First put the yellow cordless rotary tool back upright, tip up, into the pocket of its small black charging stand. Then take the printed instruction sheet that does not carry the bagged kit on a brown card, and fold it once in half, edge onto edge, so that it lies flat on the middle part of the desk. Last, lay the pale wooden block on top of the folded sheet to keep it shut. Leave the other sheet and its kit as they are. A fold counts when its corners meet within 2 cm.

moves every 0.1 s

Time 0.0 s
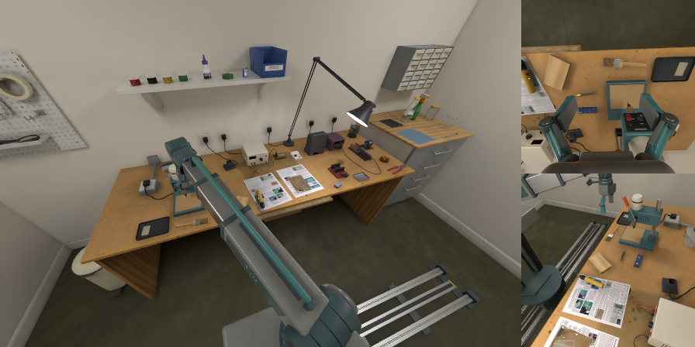C541 R422644387500600500405500467096e439593369

hold
B500502497
B500509488
B500518475
B500527463
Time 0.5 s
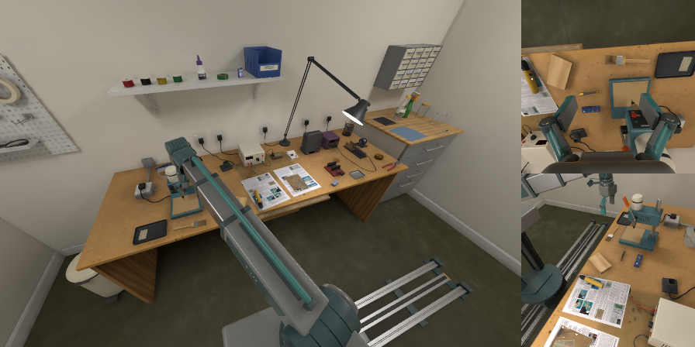C541 R426645389500600500405500470096e441594370

B499534452
B497541443
B495548435
B493553429
B489556424
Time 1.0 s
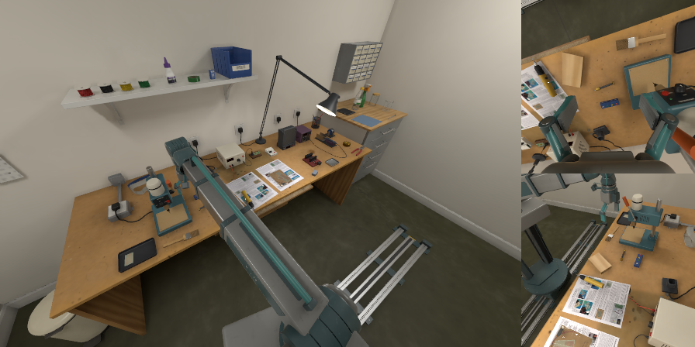C541 R428646384500600500405500468096e444595366

B486556422
B483555422
B480553424
B478549428
B477543434
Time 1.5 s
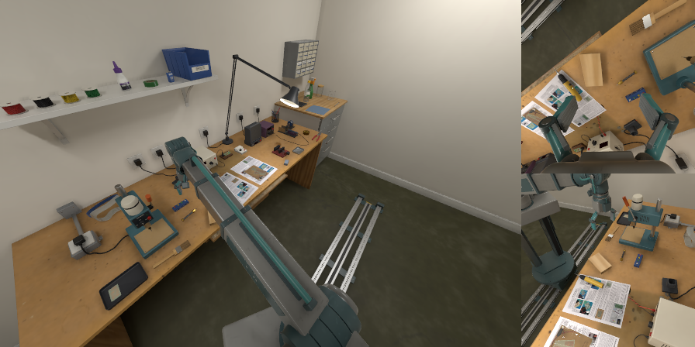C541 R425646388500600500404500471096e440595370

B479536442
B481529451
B484522462
B489515473
B494507486
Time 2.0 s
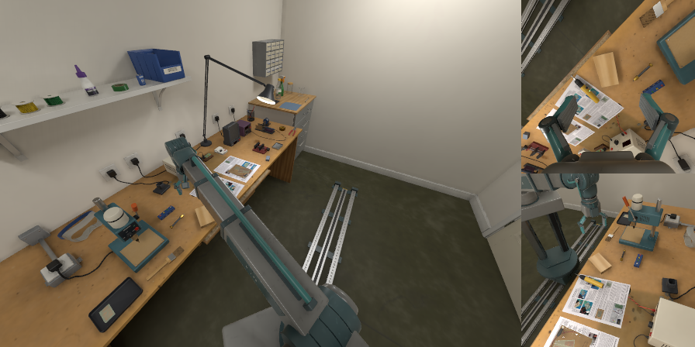C541 R423643390500600500405500468096e440592372

hold
hold
hold
hold
hold
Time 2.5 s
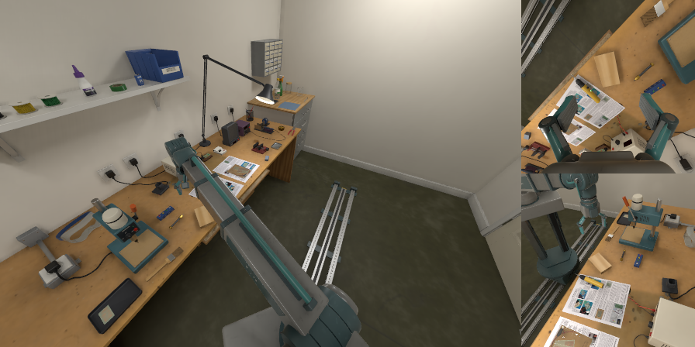C541 R423643390500600500405500468096e439592372

hold
hold
R501503504501498500500
R503508509501496501492
R505515517502492502500
R507522525503488503484
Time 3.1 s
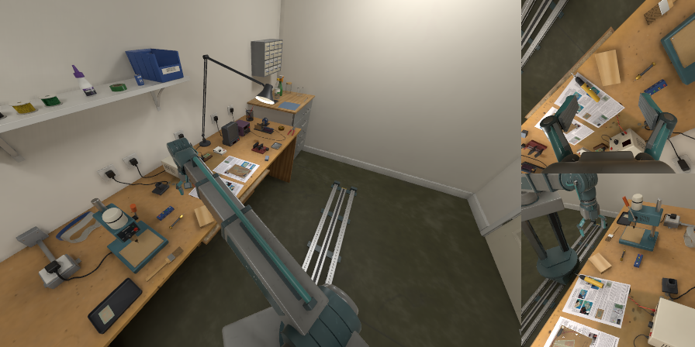C541 R424644391499600501406500466094e440593373

R510529533504484503500
R511534539506481504491
R512537542506480504500
R513538543506479504489
R513538543506479504500
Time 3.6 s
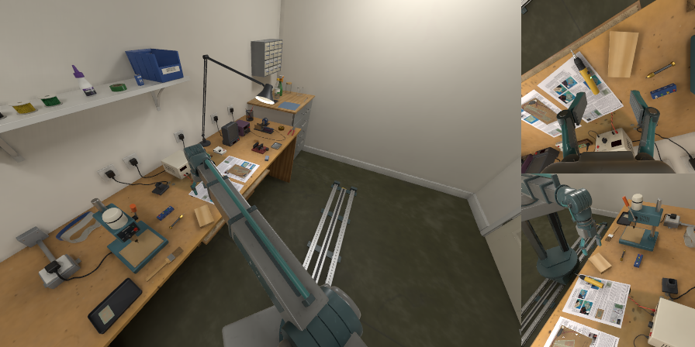C541 R428657406493600506417498444070e447606384

R512537542507479504491
R511534539506481504500
R510530534505483504496
R508522526504488503500
R505516518503492502500
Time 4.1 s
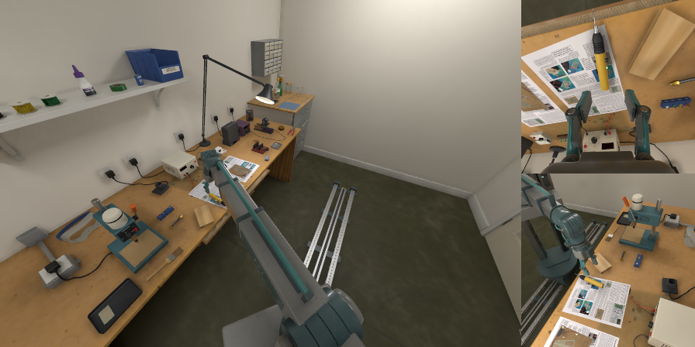C541 R433673423484598511438499422055e454618396

R503508510502495501500
R501504505
hold
hold
hold
R500508500
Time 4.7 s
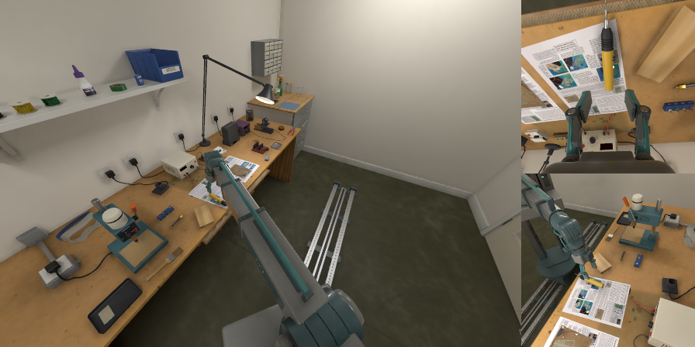C541 R433675426483598512441500419055e456620398

R500516500
R500528501
R500535501500499500497
R500534501
R500528501
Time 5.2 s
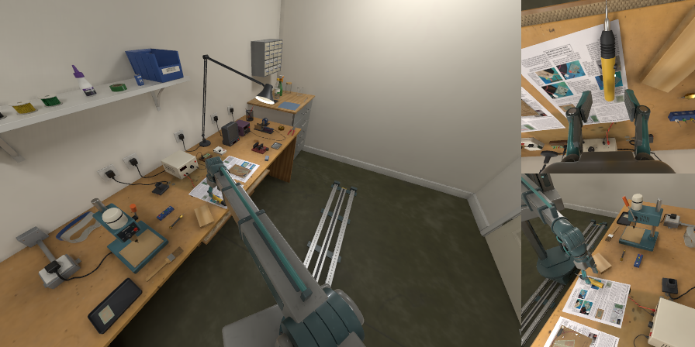C541 R433686426483598512442500419052e456629398

R500516501
R500508500
R500503500
hold
hold
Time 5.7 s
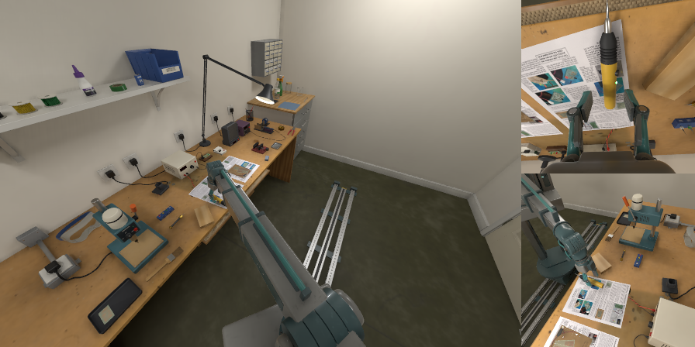C541 R433690427483598512442500419052e456633398

hold
R500503500
R500508500500500500497
R500514500
R500518500500500500496
R500517500
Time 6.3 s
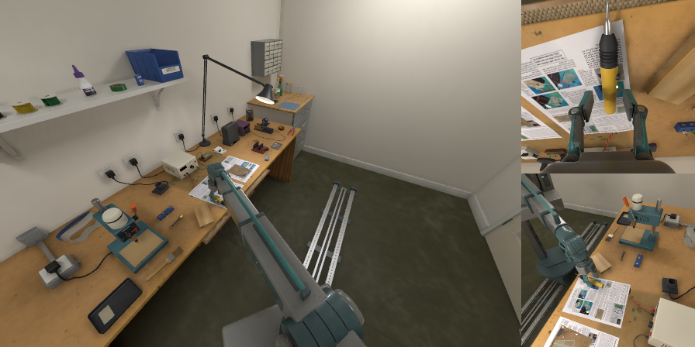C541 R433694427483598512442500419048e456636398

R500514500
hold
R500504500
hold
R500501500500500500460
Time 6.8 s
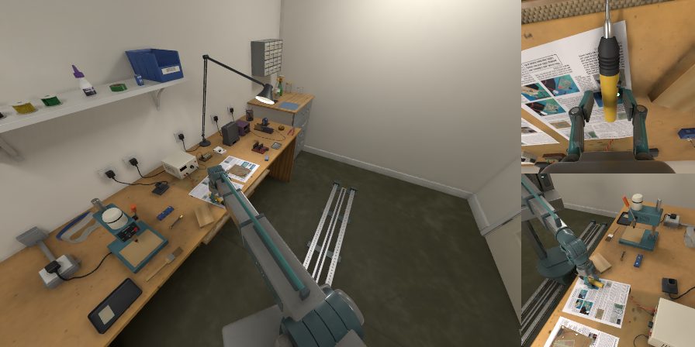C541 R433697427483598512442500419048e456639398

R500500500500500500460
R500500500500500500460
R500500500500500500460
R500500500500500500463
hold
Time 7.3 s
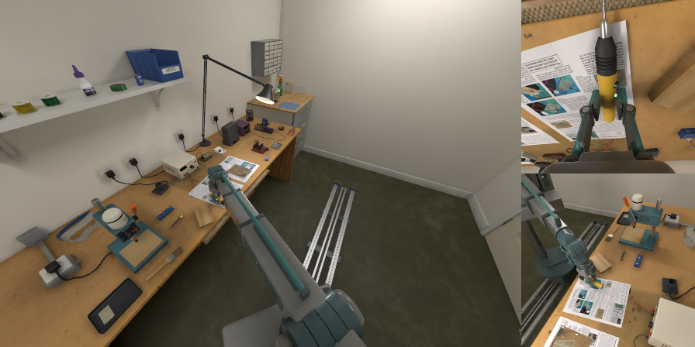C541 R433697427483598512442500419024e456639398

hold
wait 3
R498494501499501500500
R497487501498502500500
R493477502496504501500
R490469503493507502500
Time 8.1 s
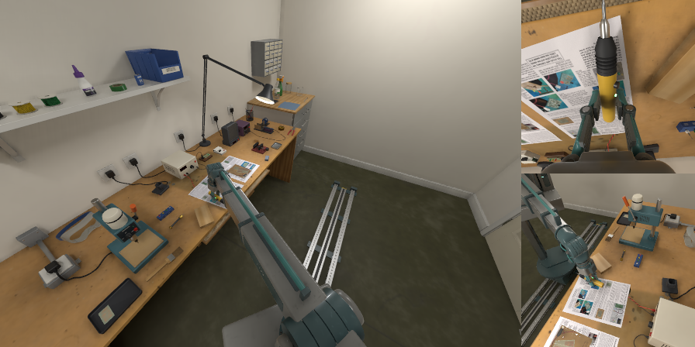C541 R432693427483598510440497420023e455636399

R485465505490510503500
R482466507487512503500
R479472508485513503500
R477480508484514503500
R476485509483515504500
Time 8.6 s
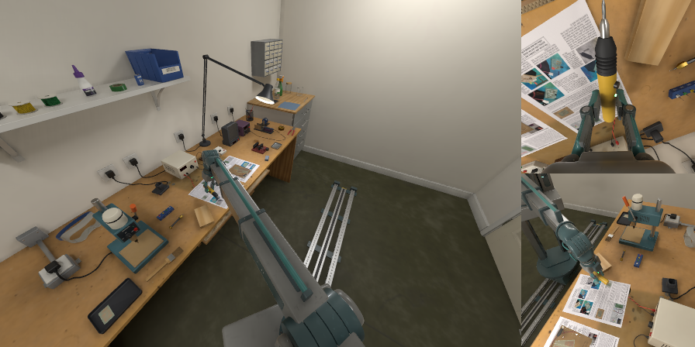C541 R424681430479598494427480435023e449626410

R476487509483516504500
R476487509483516504500
R476488508483516504500
R476488508483516504500
R476488509483516504500
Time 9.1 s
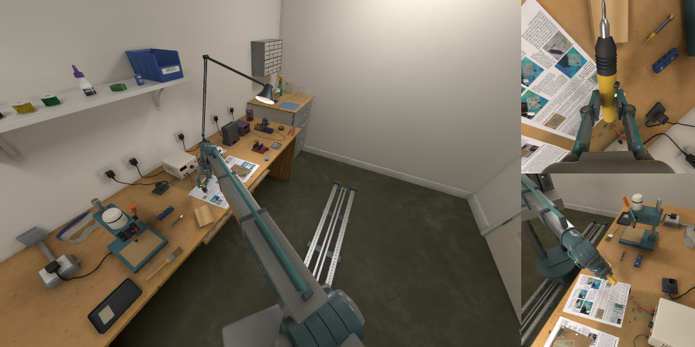C541 R415676433471593478417464458023e444623424

R476487509483516504500
R476487509483516504500
R476487508483516505500
R476487509483516505500
R476488509483516504500
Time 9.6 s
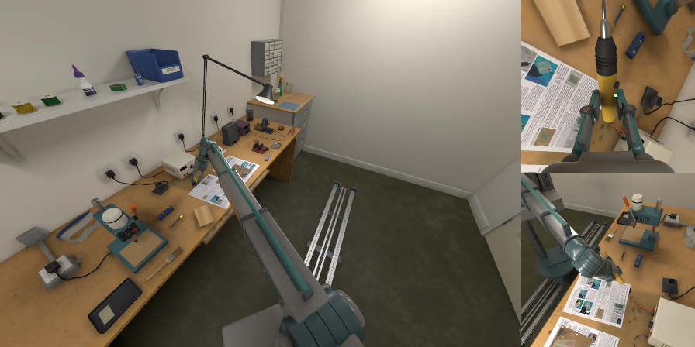C541 R405671437459584464413452489023e440623435

R476488509483516504500
R476488509483516504500
R476487509483516504500
R476487510483517504500
R476487510483517504500
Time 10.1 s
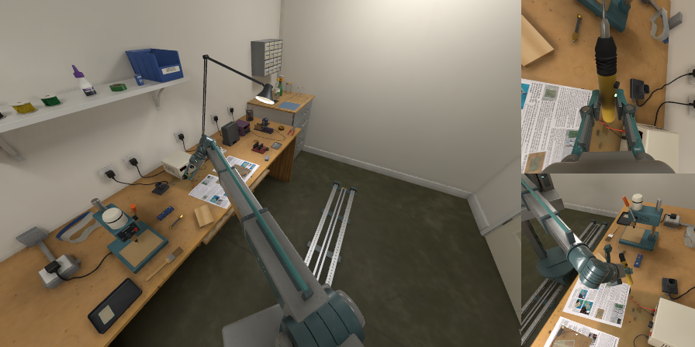C541 R394666441445571456417449521023e437625443

R476487510483516505500
R476487510483516505500
R476487510483516505500
R476487510483516504500
R476487509483516504500
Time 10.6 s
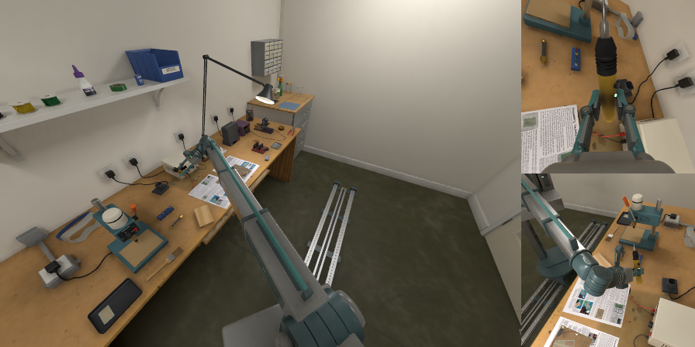C541 R383660445429555455430454555023e435628448

R476487510483516504500
R476487510483516504500
R476487510483516504500
R475487510483517504500
R475488510483517504500
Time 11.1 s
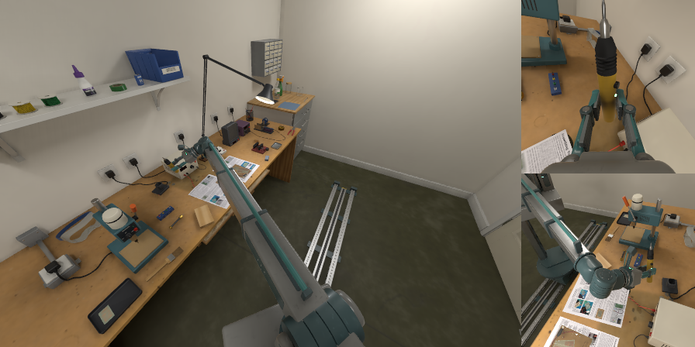C541 R373655450417540462448468579023e432631449

R473493508483517505500
R469499506484516505500
R463509502484516504500
R457518499484516504500
R453526496484515504500
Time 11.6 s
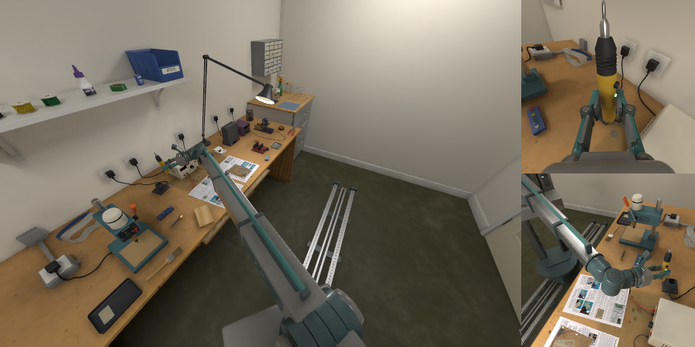C541 R360656451408529473468484593023e425638445

R452532494486514504500
R457531495489511503500
R464528495491509502500
R476520497
R485513497
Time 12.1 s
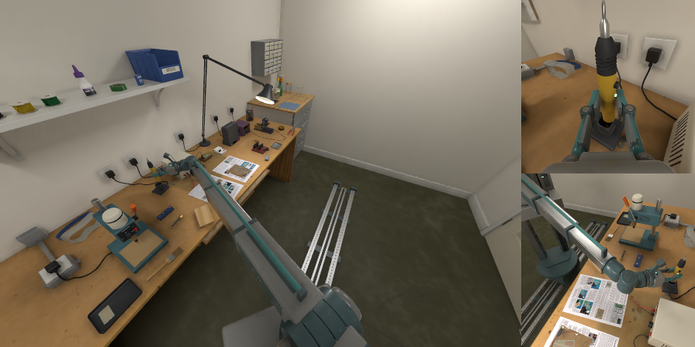C541 R343668449404521484483499599023e412653438

R493506498499501500500
R497502499
hold
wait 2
R500501499
R500503499
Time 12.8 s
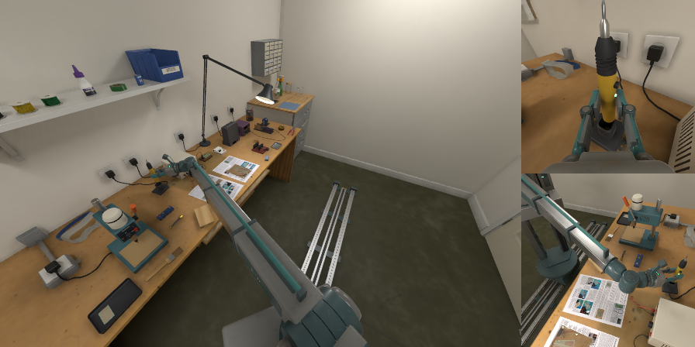C541 R341670449403521484484500599023e410654438

R501507497
R501510497
R501513496
R501516497
R500519498
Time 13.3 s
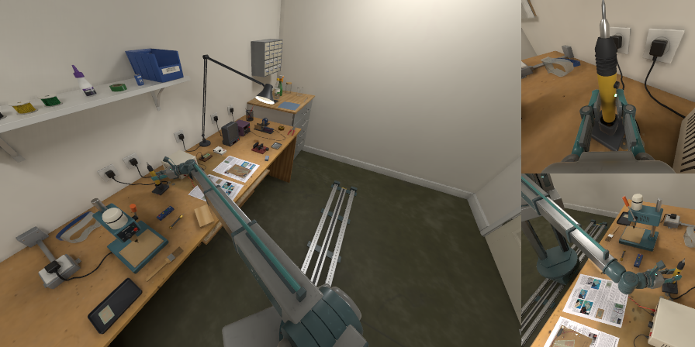C541 R341674448403521484484500599023e411658436

R500521499
R500520499
R500518500
R500513500
R500510500
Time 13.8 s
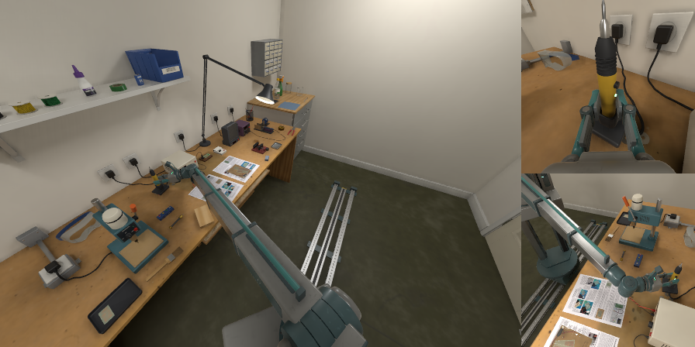C541 R341682447403521484484500599023e410665436

hold
hold
R500503500500500500524
hold
hold
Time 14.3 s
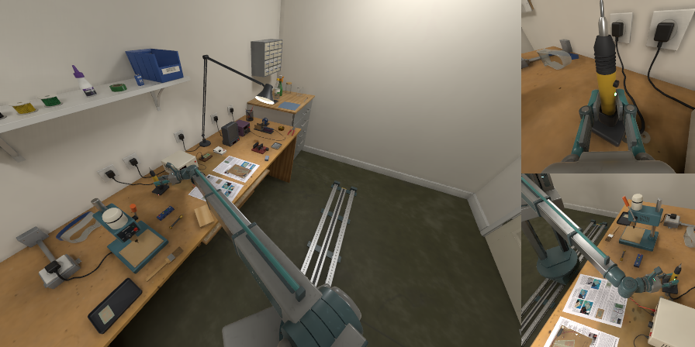C541 R341683447403520484484500599029e410667436

R500500500
hold
hold
R502499500
R512497502
